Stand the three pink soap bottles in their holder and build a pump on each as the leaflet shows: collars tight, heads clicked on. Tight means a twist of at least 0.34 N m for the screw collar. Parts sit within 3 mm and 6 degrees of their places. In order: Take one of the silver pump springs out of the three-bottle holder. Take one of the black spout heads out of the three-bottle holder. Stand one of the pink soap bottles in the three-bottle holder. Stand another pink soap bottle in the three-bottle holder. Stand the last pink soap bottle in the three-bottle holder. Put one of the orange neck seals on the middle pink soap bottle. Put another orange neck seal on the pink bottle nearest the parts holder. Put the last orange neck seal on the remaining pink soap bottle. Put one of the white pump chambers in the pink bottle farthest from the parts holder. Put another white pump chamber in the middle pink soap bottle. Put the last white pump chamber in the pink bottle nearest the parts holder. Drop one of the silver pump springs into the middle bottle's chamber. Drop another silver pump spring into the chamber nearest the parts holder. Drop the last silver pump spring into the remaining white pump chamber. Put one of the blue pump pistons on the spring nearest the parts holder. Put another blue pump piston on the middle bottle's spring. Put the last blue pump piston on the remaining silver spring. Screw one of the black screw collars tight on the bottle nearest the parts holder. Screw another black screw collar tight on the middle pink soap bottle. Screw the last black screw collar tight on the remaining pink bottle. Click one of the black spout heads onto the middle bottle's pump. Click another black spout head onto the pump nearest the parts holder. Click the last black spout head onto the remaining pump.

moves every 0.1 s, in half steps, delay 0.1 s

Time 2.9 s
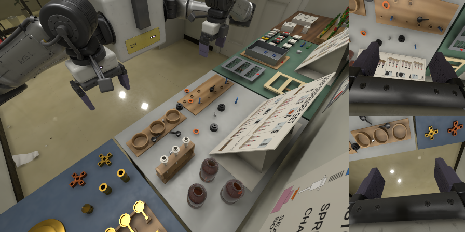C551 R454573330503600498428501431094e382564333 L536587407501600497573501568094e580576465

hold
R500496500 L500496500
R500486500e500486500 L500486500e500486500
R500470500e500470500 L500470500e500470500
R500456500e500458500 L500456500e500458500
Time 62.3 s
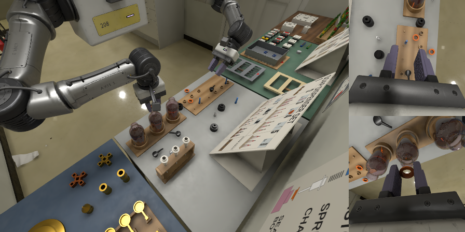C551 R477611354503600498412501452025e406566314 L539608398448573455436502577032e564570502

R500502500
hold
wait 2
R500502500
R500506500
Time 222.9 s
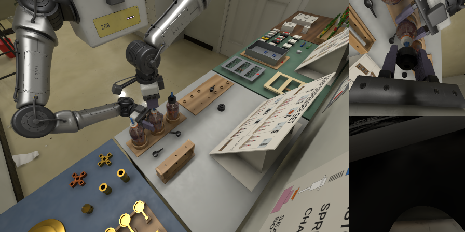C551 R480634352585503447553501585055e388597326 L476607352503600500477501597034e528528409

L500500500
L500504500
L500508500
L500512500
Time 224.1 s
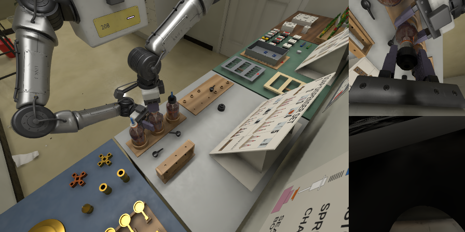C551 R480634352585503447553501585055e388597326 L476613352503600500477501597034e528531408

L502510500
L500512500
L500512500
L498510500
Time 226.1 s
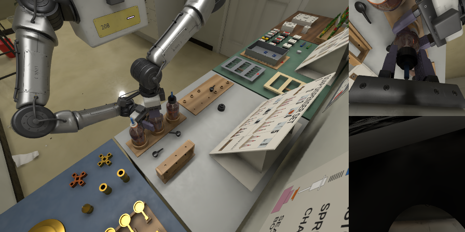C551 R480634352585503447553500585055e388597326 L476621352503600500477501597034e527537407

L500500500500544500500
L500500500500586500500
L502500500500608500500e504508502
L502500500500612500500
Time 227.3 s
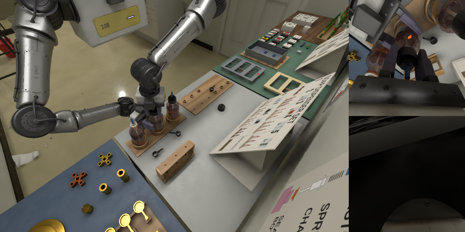C551 R480634352585503447553501585055e389597326 L479621355497600498593502465034e529542408

L500500500498610500500
L500500500498612500500e504506502
L500500498500612500500
Re500498500 L500502498500610500500e500500500
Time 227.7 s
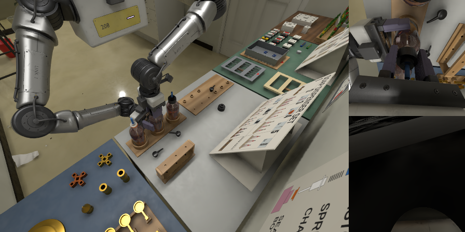C551 R480634352585503447553501585055e389596326 L480621353497600500547502412034e530543408

L500502500500610500500
L500500500498612500500
L500500500500612500500e504504502
L500500500500612500500
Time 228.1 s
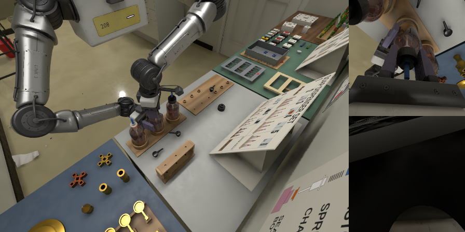C551 R480634352585503447553501585055e389596326 L480621351498600502468501405034e530544408

L500500500500612500500e500502498
L500500500500610500500
L500500500500610500500e500500500
L500500500500610500500
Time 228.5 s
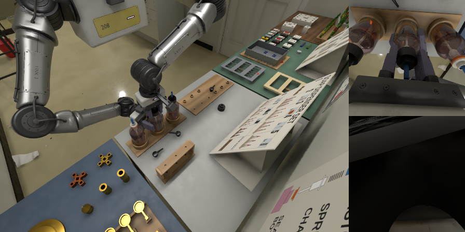C551 R480634352585503447553501585055e389597326 L479621350500600504405502468034e530545408

L500500500500608500500e500498498
L502500500500598500500
L502500500500562500500
hold
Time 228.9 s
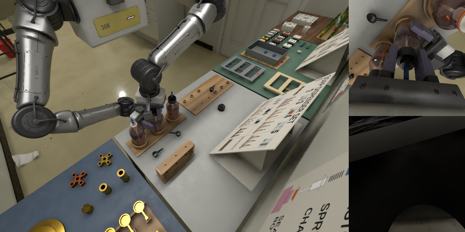C551 R480634352585504447553501585055e389597326 L477621351502600502406501533034e530545409

L500500500500504500500
hold
hold
L500500500500500500514
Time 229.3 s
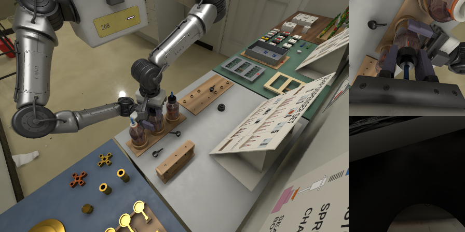C551 R480634352585503447553501585055e389597326 L477621351502600502406501535034e530545409

L500500500500500500511
hold
hold
hold
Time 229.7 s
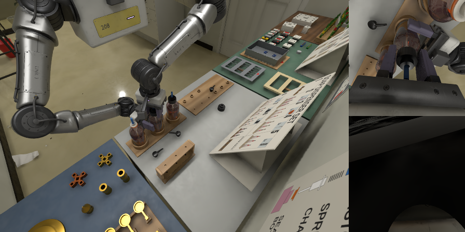C551 R480634352585503447553501585055e389597326 L477621351502600502406501535046e530545409

hold
L500500500500494500500
L500500500500458500500
L500500500500418500500e498496498
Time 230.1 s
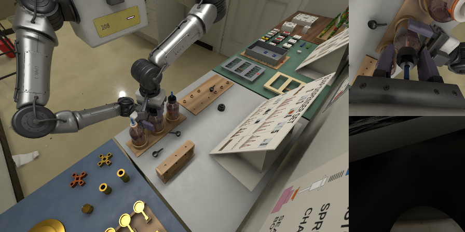C551 R480634352585503447553501585055e389597326 L477621351502600503405501530045e531545409

L500500500500400500500
L500500500500398500500
L500500500500396500500e500496498
L500500500500396500500
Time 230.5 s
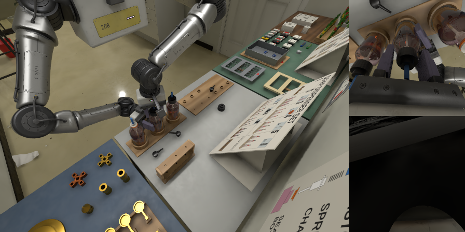C551 R480634352585503447553501585055e389597326 L479622351499600503413501450045e530545409

L500500498500396500500e498496498
L500500500502396500500
L500500500500396500500e498494498
L500500500500396500500
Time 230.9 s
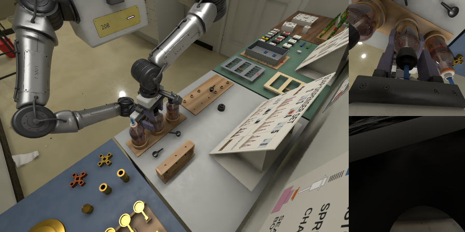C551 R480634352585503447553501585055e389596326 L480621352497600502472501404045e530544408

L500500500500398500500e498494500
L500500500500398500500
L500500500500396500500e498496498
L500500500500396500500
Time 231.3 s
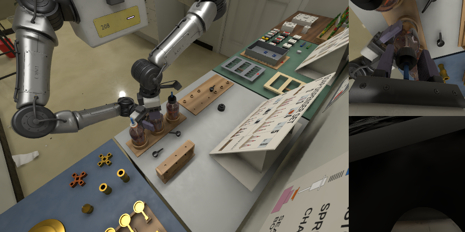C551 R480634352585503447553501585055e389596326 L481621353497600500537501407045e530543408

Re500498500 L500500500500396500500e496492498
L500500500500396500500
L500498500500396500500e496490498
L500500500500396500500
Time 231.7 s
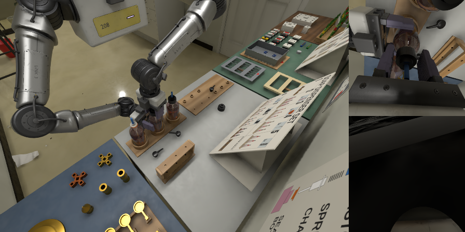C551 R480634352585503447553501585055e389597326 L480621354498600498591501459045e529542408

L500500500500396500500
L500498500500398500500e498496498
L500500500500398500500
L500500500500396500500e496488498
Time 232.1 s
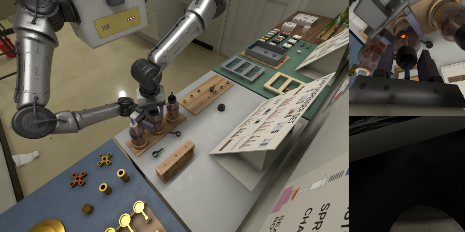C551 R480634352585503447553501585055e389596326 L478621355500600497594501534045e529541407

L500502500500396502500
L500500500500396500500
L500500502500396500500e496490498
L500500500500404500500
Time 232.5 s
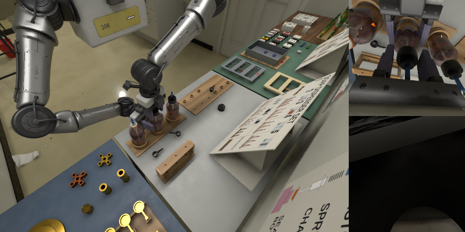C551 R480634352585503447553501585055e389597326 L476622354503600498535501594045e528539407

L500500500500440500500
L500500500500478500500
L498500500500496500500
L500500500500500500460
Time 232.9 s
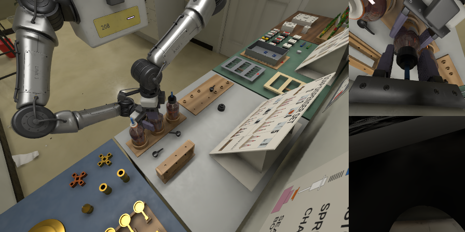C551 R480634352585503447553501585055e389597326 L476621353503600499509501600045e528539407

L500500500500500500460
L500500500500500500460
hold
L500500500500502500460
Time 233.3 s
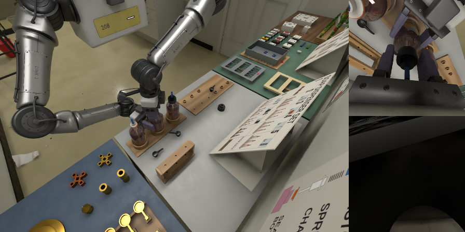C551 R480634352585503447553501585055e389597326 L476621353503600499509501600037e528539407

hold
hold
hold
L500500500500544500500
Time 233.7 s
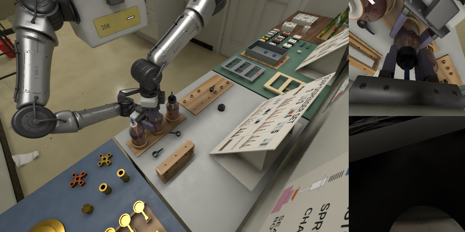C551 R480634352585503447553501585055e389597326 L476621353503600499509501600034e528539407

L500500500500590500500e504506502
L500500500500610500500
L500500498500612500500e502502502
L500500500500612500500
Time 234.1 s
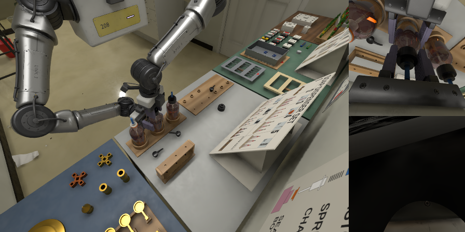C551 R480634352585503447553501585055e389596326 L477622354502600497566501575034e528540407

L500500500500610500500
L500500500500610500500e504508502
L502500500500610500500
L502500500500612500500e500502500
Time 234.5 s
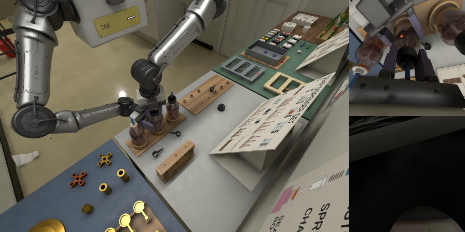C551 R480633352585503447553501585055e389596326 L478621355499600497600501503034e529542408

L500502500500612500500
L500500500500612500500
L500500500500610500500e500502500
L500500500500610500500
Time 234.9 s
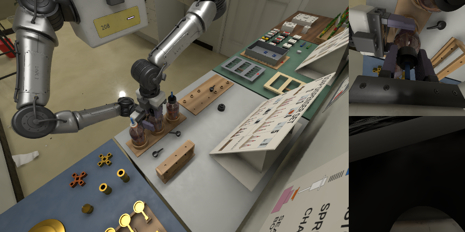C551 R480634352585503447553501585055e389597326 L480622354497600499570502429034e530543408

L500500500500612500500
L500500500500612500500e500504500
L500500500500606500500
L500500500500584500500
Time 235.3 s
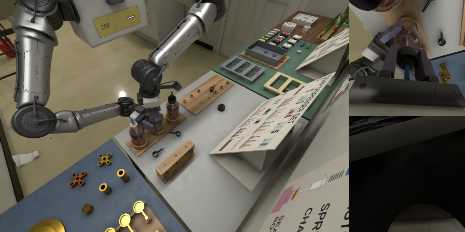C551 R480634352585504447553501585055e389596326 L480622352497600502497502400034e530544408

L502500500500558500500
L502500500500544500500e500496498
L500500500500542500500
L500500500500542498500
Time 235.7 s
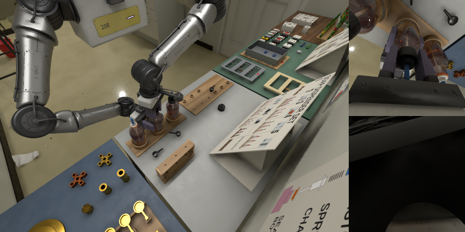C551 R480634352585504447553501585055e389596326 L480622351497600503455501411034e530544408

L500500500500542498500
L500500500500542500500
L502500500500542500500
L500500500500542500500e500496500
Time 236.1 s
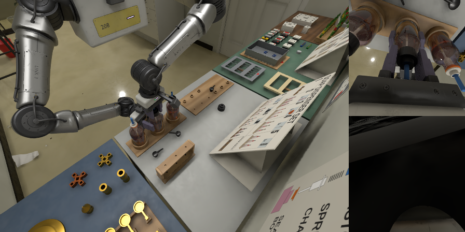C551 R480634352585503447553500585055e389596326 L479622351499600504426501432034e530545408

L500500500500542500500
L500500500500542500500
L500500500500542500500
L500500500500542500500
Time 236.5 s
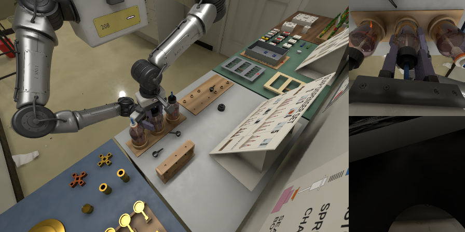C551 R480634352585503447553501585055e389597326 L479622351499600504411501454034e530545408

L500500500500542500500
L500500500500534500500e500494500
R500500500500500500500 L500500500500486500500
hold
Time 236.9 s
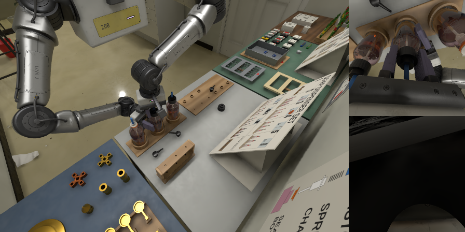C551 R480634352584504446554501584055e389597326 L478622350500600504403501475034e530545408

L500500500500488500500
hold
hold
L500500500500512500500
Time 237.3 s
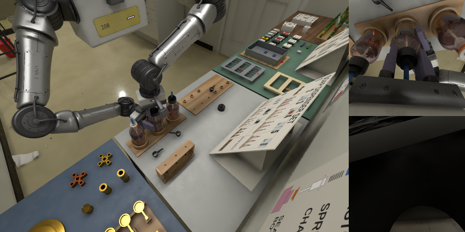C551 R480634352585503447553501585055e389597326 L479622350500600504406501467034e530545408

L500500500500522500500
L500500502500520500500
L500500502500512500500
hold
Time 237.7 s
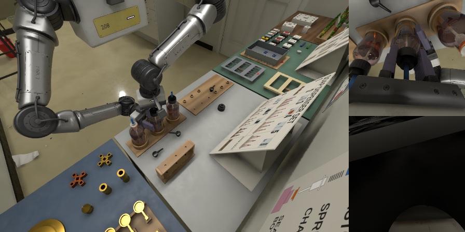C551 R480634352583503444556501583055e389598327 L478622350500600503403501475034e530545409

hold
L500500500502502500500
L500500500502500500514
L500500502500500500511
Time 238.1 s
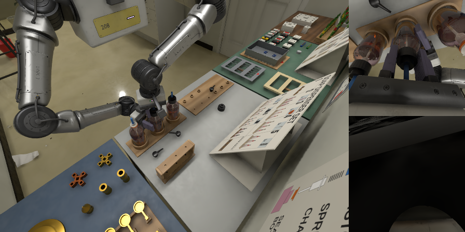C551 R480634352583504445555501583055e389597326 L478622350500600504403501474034e530545408

L500500502
hold
hold
hold
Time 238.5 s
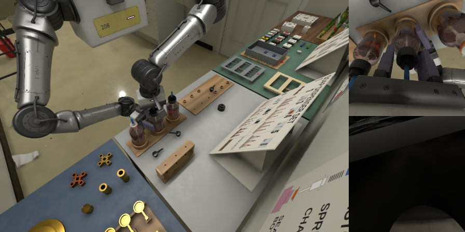C551 R480634352584503446554500584055e389597326 L478622350500600503403501474045e530545409

hold
hold
hold
hold
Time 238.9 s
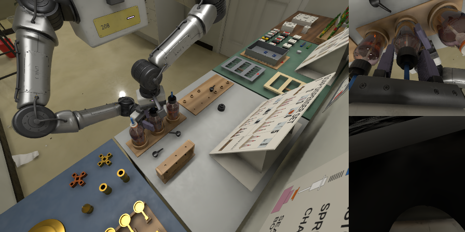C551 R480634352584503446554500584055e389597326 L478622350500600504403501475045e530545409

R500500500500500500519
hold
hold
hold
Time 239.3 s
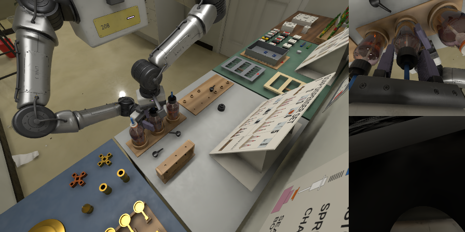C551 R480634352584503446554500584055e389597326 L478622350500600504403501475045e530545409

hold
hold
hold
hold
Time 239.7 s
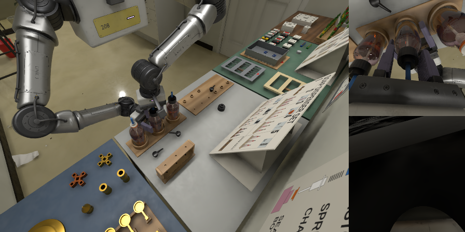C551 R480634352584503446554500584074e389597326 L478622350500600503403501475045e530545409

R480500512e490494504 L500476500
R458500526 L500448500
R440500536 L504426502500498500500
R430500538 L512418508502494500507
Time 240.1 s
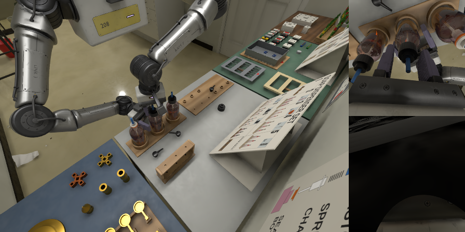C551 R472634356584504446554501584074e384597327 L479613351500600503403501474045e532539409

R424498520 L526404512500484500500e524438524
R422500492 L540406514500476500500e530434534
R430500452 L560424520500470498500
R442500428e438446480 L572454526502466500500
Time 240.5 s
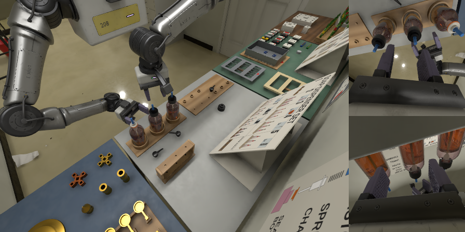C551 R456634355584504446554500584074e371593327 L487594354500600503409501459052e538527417

R458500430e454448482 L580500533502466500500
R472500448 L586540535500470500500
R486500474 L584560535500472500500
L582564535500472500500
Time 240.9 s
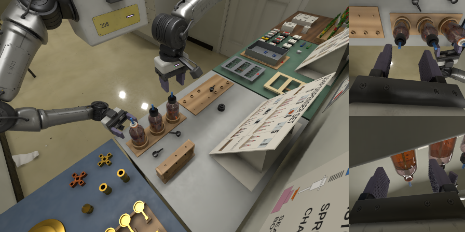C551 R450633344584503446554501584074e363585324 L503597360499600503419501441052e549529428

L582564535500474500500e538526548
L584564535500474500500
L584564535500472498500
L582566535502472498500
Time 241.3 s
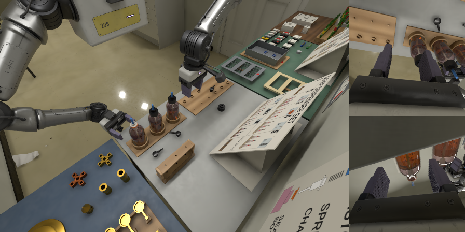C551 R450633344584503446554500584074e363585324 L523613369498600503435501424052e557536438

L582564533500474500500
L582564533500474500500
L582564535500474500500e518530538
L582564535500472500500
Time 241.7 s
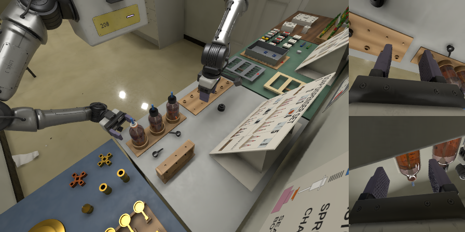C551 R450633344584503446554500584074e363585324 L539625375498600503449501414052e562544448

L582564533500472498500
R500500500 L578564530500474498500
L552560518500480500500
L522552508500484500500
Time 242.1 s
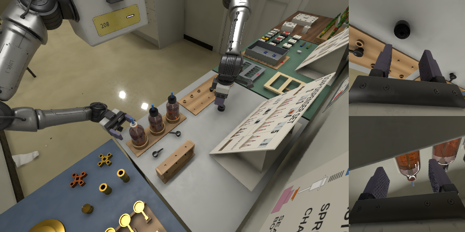C551 R450634344584503446554500584074e363585324 L556639382497600503466502406052e564552454

L504530500
hold
hold
hold
